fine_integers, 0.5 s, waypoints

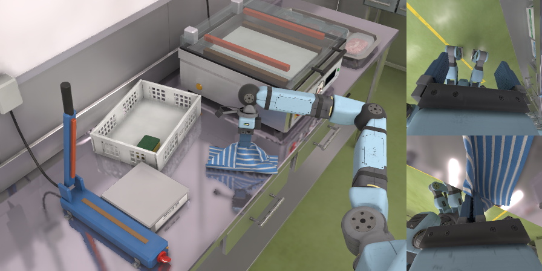R 280 -750 973, 9 31 -95, -27 -91 -32, 3. L 575 -14 1031, 0 0 -100, 0 -100 0, 94. Camera 609 420 2071, -11 -74 -66, -99 15 1
27959,-75008,97328,-27886,4119,-604,317,57530,-1396,103058,-31414,-1,6,9400

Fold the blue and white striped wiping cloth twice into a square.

27264,-77206,96069,-27436,4123,-626,176,57526,-1396,103067,-31411,0,6,9400
